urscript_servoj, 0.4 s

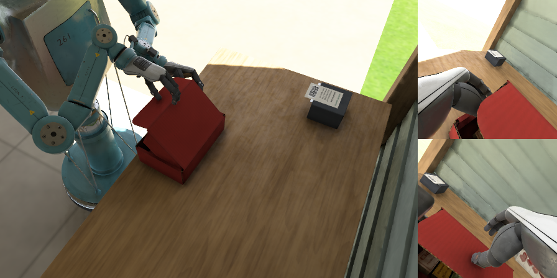R joints 58 16 -73 126 -5 -112 74, 461 -36 988, 38 -3 -92, 92 -7 39, 54, tips 15 12 125, 21 81 125, 4 81 125. L joints 20 22 -55 118 -33 -77 148, 490 75 901, 73 -54 -41, -51 -84 20, 3, tips 15 -42 123, 21 -59 125, 4 -61 124. Torso joints 312. Base. Camera 854 -567 1689, -26 52 -81, 90 43 0
servoj([1.0090, 0.2851, -1.2780, 2.2016, -0.0917, -1.9524, 1.2991]) # right
rq_move(112) # right
set_thumb([0.015, 0.012, 0.125]) # right
set_index([0.021, 0.081, 0.125]) # right
set_middle([0.004, 0.081, 0.125]) # right
servoj([0.3538, 0.3761, -0.9523, 2.0645, -0.5688, -1.3505, 2.5792]) # left
rq_move(247) # left
set_thumb([0.015, -0.042, 0.123]) # left
set_index([0.021, -0.059, 0.125]) # left
set_middle([0.004, -0.061, 0.124]) # left
set_torso([0.312])
set_base([0.000, 0.000, 0.0000])

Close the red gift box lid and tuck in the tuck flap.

servoj([0.9989, 0.2876, -1.2804, 2.1948, -0.0918, -1.9426, 1.3017]) # right
rq_move(113) # right
set_index([0.021, 0.081, 0.126]) # right
servoj([0.3540, 0.3816, -0.9516, 2.0662, -0.5592, -1.3415, 2.5787]) # left
rq_move(255) # left
set_thumb([0.016, -0.050, 0.120]) # left
set_index([0.020, -0.048, 0.120]) # left
